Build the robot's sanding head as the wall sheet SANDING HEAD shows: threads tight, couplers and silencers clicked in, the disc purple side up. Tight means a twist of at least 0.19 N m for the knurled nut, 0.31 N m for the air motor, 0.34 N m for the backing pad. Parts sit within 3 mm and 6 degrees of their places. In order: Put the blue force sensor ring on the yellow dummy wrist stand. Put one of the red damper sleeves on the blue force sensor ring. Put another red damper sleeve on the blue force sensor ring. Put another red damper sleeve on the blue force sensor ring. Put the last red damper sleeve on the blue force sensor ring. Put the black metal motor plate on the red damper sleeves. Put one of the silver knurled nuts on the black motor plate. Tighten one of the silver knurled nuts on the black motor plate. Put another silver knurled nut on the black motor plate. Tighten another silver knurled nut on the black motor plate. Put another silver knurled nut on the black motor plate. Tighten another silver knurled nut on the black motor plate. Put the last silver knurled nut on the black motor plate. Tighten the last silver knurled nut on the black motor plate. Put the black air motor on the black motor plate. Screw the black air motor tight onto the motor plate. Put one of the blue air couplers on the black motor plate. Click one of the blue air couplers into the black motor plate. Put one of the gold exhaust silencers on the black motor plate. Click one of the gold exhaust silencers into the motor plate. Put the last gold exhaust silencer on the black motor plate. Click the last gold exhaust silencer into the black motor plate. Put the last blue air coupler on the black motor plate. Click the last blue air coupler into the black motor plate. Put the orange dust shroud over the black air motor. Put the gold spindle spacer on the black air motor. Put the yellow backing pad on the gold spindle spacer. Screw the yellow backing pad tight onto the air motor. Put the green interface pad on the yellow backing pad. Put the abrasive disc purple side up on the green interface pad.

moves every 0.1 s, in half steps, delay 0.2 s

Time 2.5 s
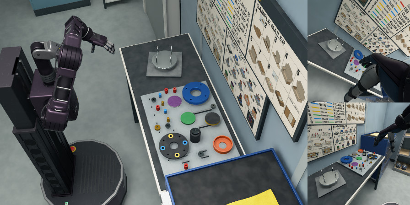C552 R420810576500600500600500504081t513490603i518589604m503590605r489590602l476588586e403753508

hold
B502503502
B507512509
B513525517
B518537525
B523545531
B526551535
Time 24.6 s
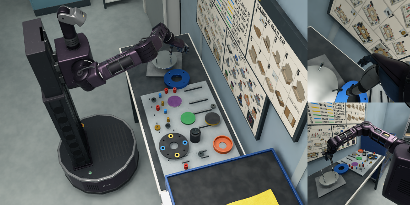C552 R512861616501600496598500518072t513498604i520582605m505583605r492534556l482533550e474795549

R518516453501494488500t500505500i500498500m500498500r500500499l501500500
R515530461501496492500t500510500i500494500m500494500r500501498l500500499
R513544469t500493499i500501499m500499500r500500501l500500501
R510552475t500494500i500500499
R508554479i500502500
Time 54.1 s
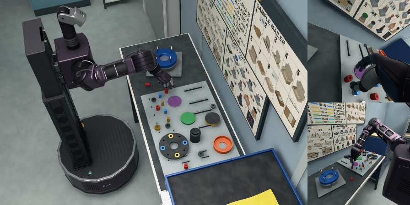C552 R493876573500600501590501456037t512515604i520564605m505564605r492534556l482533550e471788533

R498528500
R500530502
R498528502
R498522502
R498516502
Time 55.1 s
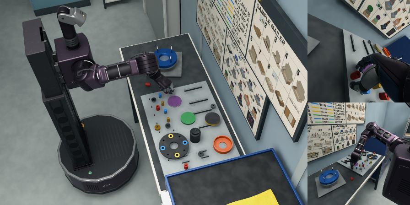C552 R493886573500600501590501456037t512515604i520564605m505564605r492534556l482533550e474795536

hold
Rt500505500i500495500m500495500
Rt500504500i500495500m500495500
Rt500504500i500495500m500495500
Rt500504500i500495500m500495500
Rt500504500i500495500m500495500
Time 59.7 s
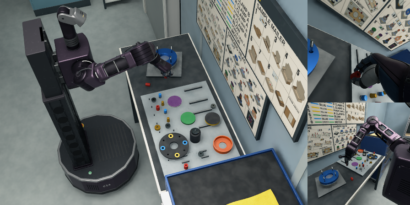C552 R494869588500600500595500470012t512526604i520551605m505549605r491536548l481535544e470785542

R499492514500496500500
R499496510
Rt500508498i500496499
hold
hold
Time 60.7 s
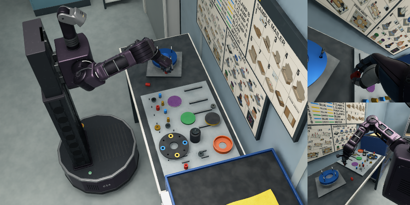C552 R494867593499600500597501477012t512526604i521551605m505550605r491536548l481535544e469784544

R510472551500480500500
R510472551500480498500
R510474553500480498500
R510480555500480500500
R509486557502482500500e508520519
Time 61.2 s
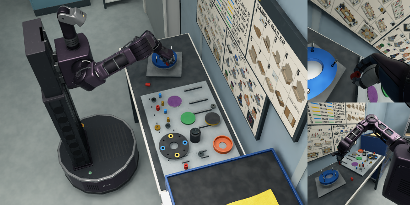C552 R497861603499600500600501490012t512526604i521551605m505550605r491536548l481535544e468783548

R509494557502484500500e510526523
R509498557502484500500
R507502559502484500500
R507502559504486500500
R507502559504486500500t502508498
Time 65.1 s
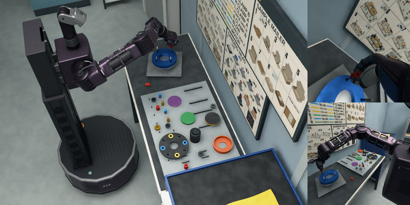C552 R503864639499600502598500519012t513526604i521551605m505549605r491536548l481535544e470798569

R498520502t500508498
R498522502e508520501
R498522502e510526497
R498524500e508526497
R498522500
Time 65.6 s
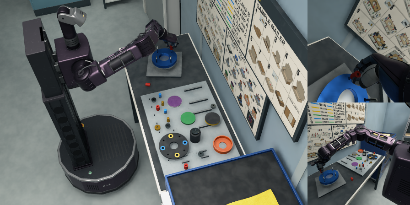C552 R503869639499600502598500519012t513526604i521551605m505550605r491536548l481535544e470800570

R498518500502500498500
R498514500
R498510500
R498506500
R498504502
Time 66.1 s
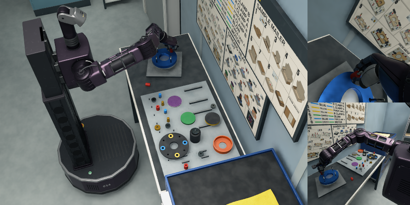C552 R503874639500600503598500519012t513526604i521551605m505550605r491536548l481535544e472805570

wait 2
Rt500506498i499497499m500498499
Rt500502500i500499500m500499500
Rt500499500i500501500m500501500
Rt500497500i500503500m500503500
R498500500t500495500i500505500m500505500
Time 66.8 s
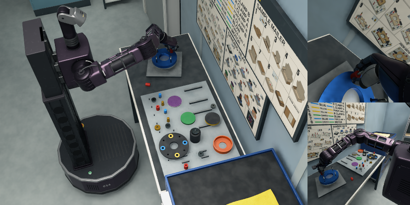C552 R503875639500600503598500519013t512525605i521551606m505550605r491536548l481535544e472806570

Rt500489500i500512500m500514500r500499502l500500501
Rt500492500i499510500m500511500r500498503l501498503
Ri499506500r501498503
Rt500499500m500501500r501498503l500499502
Rr500500502l500500501
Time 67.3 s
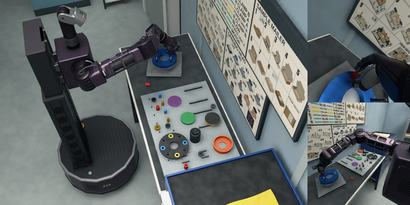C552 R503875639500600503598500519035t512516605i520563606m505563605r491534551l482534546e472806570

Rr500500502l500499502
Rr500501503l501500503
Rr500500502l500500501
Rl500500501
hold
Rr500501500
R498494500
R498482500e500484502
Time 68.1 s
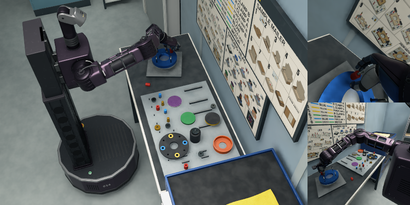C552 R503875639500600503598500519036t512515605i520563606m505563605r492533555l482532550e472806570

R498464500e500466502
R498450502e500454502
R498444502e500450500
R498448500e500452500
R498458500e500458500
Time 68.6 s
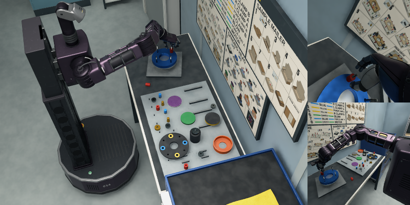C552 R503865639500600503598500519036t512515605i520563606m505563605r492534555l482532550e472797570

R498474500e500470502
hold
hold
hold
hold
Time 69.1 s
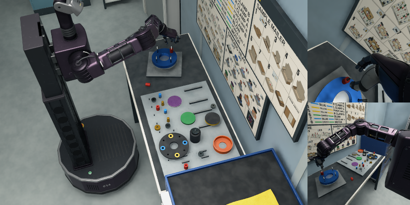C552 R503860639500600503598500519036t512515605i520563606m505563605r492534555l482532550e472791570

hold
R497498492
R494500481498500500500
R491500463498502500500
R488500447
R486500429498504500500
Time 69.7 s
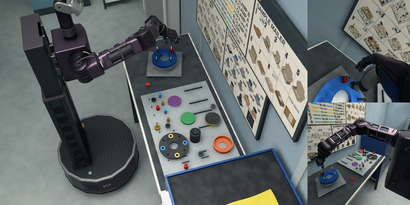C552 R502860636500600503598500519036t512515605i520563606m505563605r492534555l482532550e472789567

R485500418
R483502416498504502500
R483502418496504502500
R483502418
R483504418498504500500
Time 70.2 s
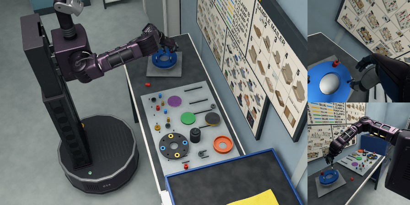C552 R499860617500600502599500516036t512515605i520563606m505563605r492534555l482532550e475785551

R481510418
R481516420
R479520420
R479520420e493504433
R478520422
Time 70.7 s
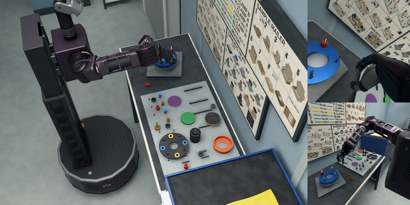C552 R494863596500600501599500514036t512515605i520563606m505563605r492534555l482532550e475785532

R478520422498502502500
R479520420
R479520420e479526416
R479520420e472538407
R477520420e462548405
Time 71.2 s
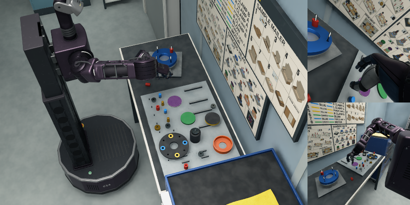C552 R489868576499600500599501513036t512515605i520563606m505563605r492534555l482532550e471788513

R478520422e450554402
R478520424e438556401
R482518430500502500500e435554414
R485516441e436548426
R488512451e442536443
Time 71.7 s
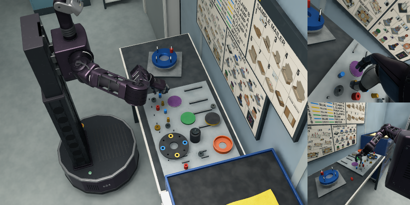C552 R484873555499600500599501513036t512515605i520563606m505563605r492534555l482532550e458801489

R489510461
R492506475
R495504486
hold
hold
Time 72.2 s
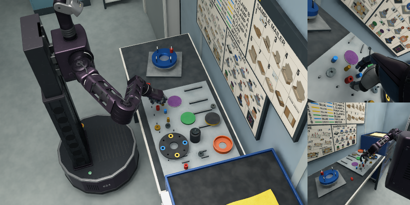C552 R481876545499600500599501512036t512515605i520563606m505563605r492534555l482532550e448807479

R500500502
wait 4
Re496512498
hold
R500500502
hold
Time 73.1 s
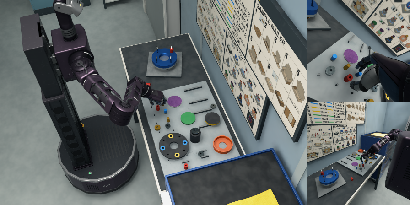C552 R481876544499600500599501512036t512515605i520563606m505563605r492534555l482532550e447807479

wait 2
R500504502
R500508502
R500518502
R498526504
R498530504e504520504
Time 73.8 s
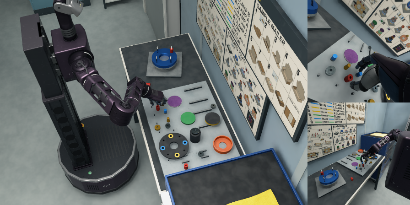C552 R482878545499600500599501512036t512515605i520563606m505563605r492534555l482532550e448808480

R500528502e500526504
R498526502
R498520502
R500512502
R500508502
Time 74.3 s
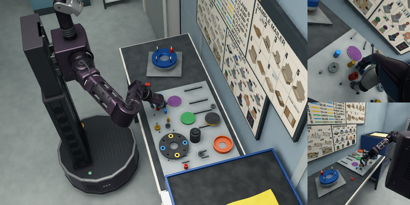C552 R481884545499600500599501512036t512515605i520563606m505563605r492534555l482532550e449812481

hold
hold
hold
Rt500506500i500494500m500495500
hold
Rt500505500i500494500m500495500
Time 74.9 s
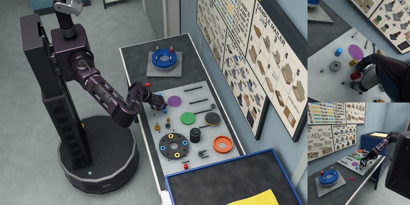C552 R481886545499600500599501512036t512515605i520563606m505563605r492534555l482532550e450813481

Rt500505500i500493500m500495500
Rt500505500i500494500m500495500
Rt500505500i500493500m500495500
Rt500505500i500493500m500495500
Rt501500500i500498500m500495500
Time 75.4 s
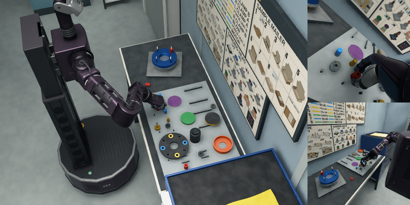C552 R481886545499600500599501512017t512524605i520552606m505554605r492534555l482532550e450813481

Rm500497500
Rt501507498i499495498m500498499
Rt500511497i499494498r500500498l501501498
Rt500509498i499495499l501500498
Rr500500498
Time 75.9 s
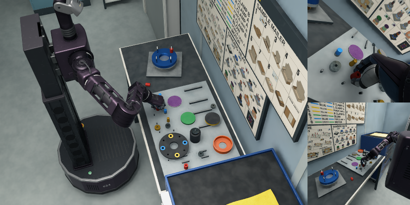C552 R481886545499600500599501512013t513524605i520549606m505551606r492534555l482532550e450813481

Rt501507499r500500498l500500498
R500496502m500497498r500500498
R500494502
R498490502
R498486502t502507498r500501499l500501499
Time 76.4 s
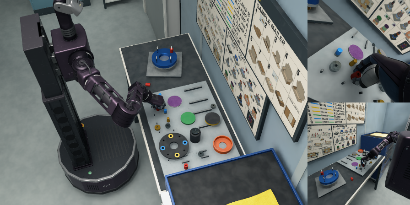C552 R481886545499600500599501512012t512525605i520549606m505551605r492534552l482533547e450813481

R498484502
R500482502
R500482502
R500480502
R500472506
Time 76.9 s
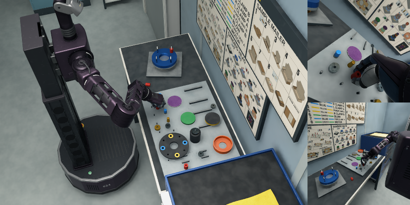C552 R481882545499600500599501512012t512525605i520549606m506551605r492535551l482534546e448811480

R499462512
R502462526
R503468540498498500500
R504476552498496500500
R505478559500496500500
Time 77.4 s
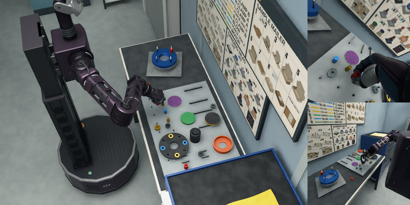C552 R482874548499600500599501512012t512525605i520549606m506551605r492535551l482534546e451809482

R505480563
R505482561500498500500
R503482560500496500500
R503480560500496500500
R503480560500496498500e544426578
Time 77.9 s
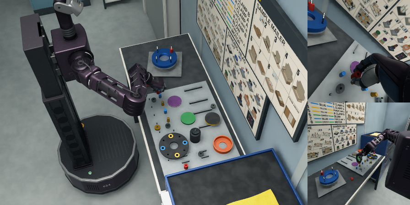C552 R483869563499600500599501515012t512525605i520549606m506551605r492535551l482534546e463807495

R503480560e541414582
R505478557500498500500e528428577
R503480560500496502500t501508498i499495498m500498500r499500499e520454568
R505480561500496500500e516454572
R505480561l500500499e512460569
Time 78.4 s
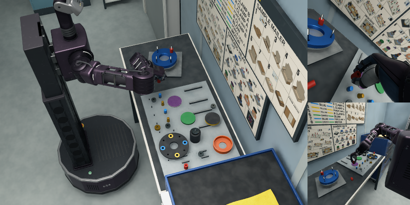C552 R484865577500600500599500517012t512525605i520549606m505551605r492535551l482534546e471794511

R503480560500496500500
R503482560
R501482560500496500500
R501486560t502508498m499497499r500501499e501478560
R499490562500496498500e496472568
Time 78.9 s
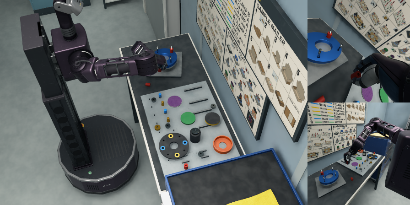C552 R486860593499600500598501520012t512526605i520549606m506551606r491535550l482534545e475785530

R495494562500496498500t502509498e497480566
R493496562500496498500
R493500562500496500500
R493502562500496500500
R493500564
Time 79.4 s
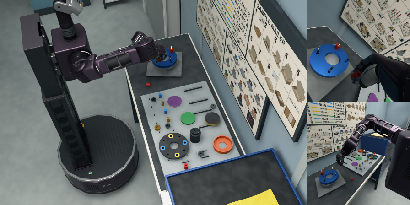C552 R486858609500600500597500523012t512526605i520549606m505551606r491536549l482534545e475782546

R493500564500496498500
R493500564
R493500562500496498500
R493500562502496500500
R493504558
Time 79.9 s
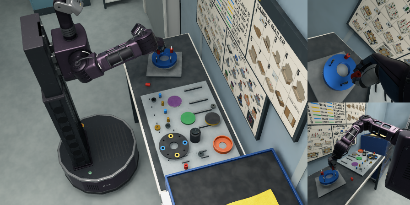C552 R485859624500600499596500526012t512526605i520549606m505551606r491536549l482534545e473784560

R494506554500498500500
R494506546e491522537
R495506538e498532526
R496506524e503532512
R497504514502500498500e501522506
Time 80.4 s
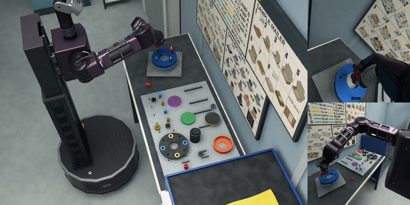C552 R483860638500600499596501528012t512526605i520549606m505551606r491536549l482534545e471790570

R498502506e502512502
hold
hold
Rt501508498i499494498m500496498r500500499l500501499
hold
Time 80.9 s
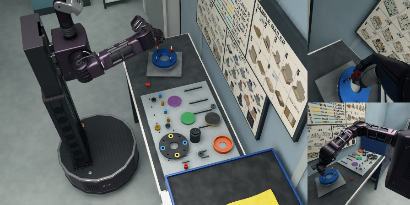C552 R483861641501600500596500528012t512526605i520549606m505551606r491536549l482534545e472793571

hold
Rt501506498i499496499m501498499
Rr500500501l501499501
hold
hold
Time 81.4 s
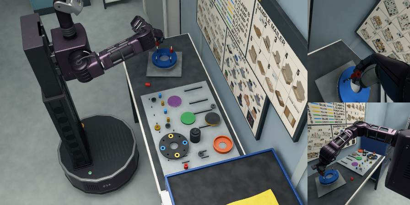C552 R483861640501600500596500528012t512526605i521549606m505551605r491536548l482535544e472793571

R496500500
hold
R496502500504500502500
R496506500506500502500
R496508500
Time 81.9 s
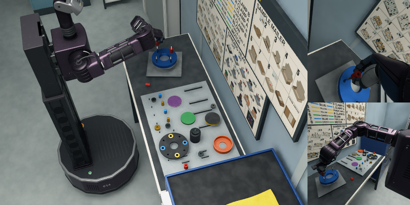C552 R483861640500600500596500528012t512526604i521549606m506551605r491535549l482534545e472793571

R498508500502500500500
R498508500
R498508500
R498506500
R498504500
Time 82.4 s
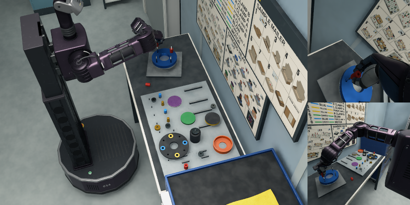C552 R483863640499600503596500528012t512526604i521549606m506551605r491535549l482534545e472795570

hold
hold
R498500502
hold
hold
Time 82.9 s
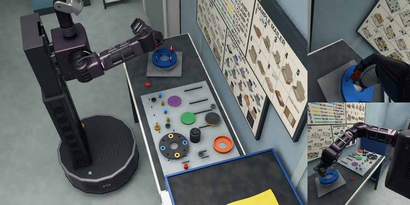C552 R483864640499600503596500528012t512526604i521549606m506551605r491535549l482534545e472795570

Rt502506499r500499501l500500501
hold
R498500500
R498504500
R498508500
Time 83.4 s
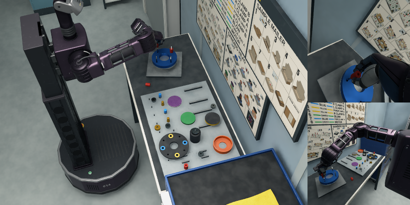C552 R483864640499600503596500528012t512525605i521549606m506551605r491535550l482534545e472795570

R498512500
R498518502
R498522502
R498524500
R498524500e502526500
